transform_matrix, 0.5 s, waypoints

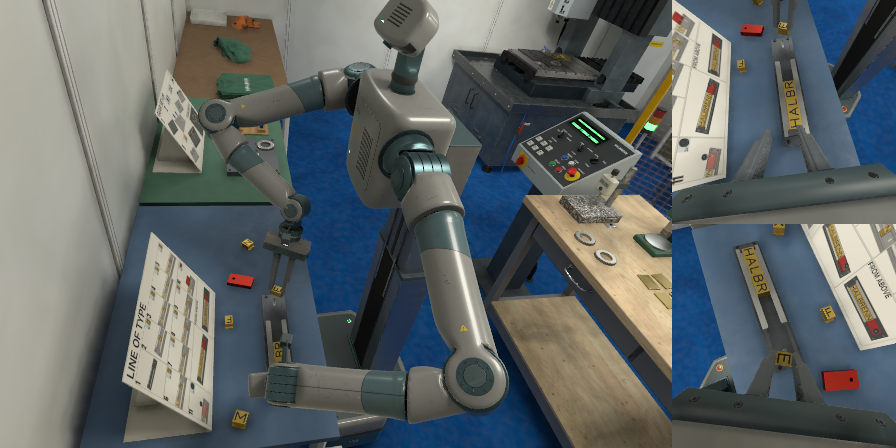R 341 103 923, 19 31 -93, 86 -51 0, 30. L 393 410 940, -3 -50 -87, -100 5 0, 46. Camera 512 930 1910, -27 -72 -64, -96 24 14
right matrix: 0.478 0.858 0.187 0.341 0.799 -0.514 0.314 0.103 0.365 -0.001 -0.931 0.923; gripper: 0.030
left matrix: -0.043 -0.999 -0.027 0.393 -0.865 0.051 -0.500 0.410 0.501 0.002 -0.866 0.940; gripper: 0.046

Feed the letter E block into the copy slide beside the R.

right matrix: 0.133 0.990 0.048 0.350 0.920 -0.141 0.365 0.145 0.368 -0.004 -0.930 0.919; gripper: 0.018
left matrix: -0.043 -0.999 -0.027 0.393 -0.865 0.051 -0.499 0.410 0.500 0.002 -0.866 0.940
